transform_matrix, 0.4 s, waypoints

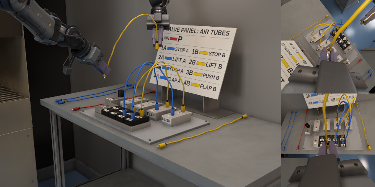R 122 -42 232, 43 62 -66, 82 -58 0, 13. L 302 159 309, 0 -54 -84, -100 0 0, 13. Base. Camera 397 -1278 472, -11 96 -25, 99 11 -1
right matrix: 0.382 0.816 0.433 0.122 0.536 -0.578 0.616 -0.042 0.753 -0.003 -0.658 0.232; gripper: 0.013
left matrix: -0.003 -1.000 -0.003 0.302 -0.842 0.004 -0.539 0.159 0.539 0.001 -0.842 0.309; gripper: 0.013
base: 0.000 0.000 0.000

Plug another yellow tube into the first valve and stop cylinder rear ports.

right matrix: 0.381 0.816 0.434 0.123 0.536 -0.578 0.616 -0.042 0.753 -0.002 -0.658 0.232; gripper: 0.000
left matrix: -0.003 -1.000 -0.004 0.303 -0.842 0.005 -0.539 0.158 0.539 0.001 -0.842 0.309; gripper: 0.000
base: -0.053 0.052 -0.001
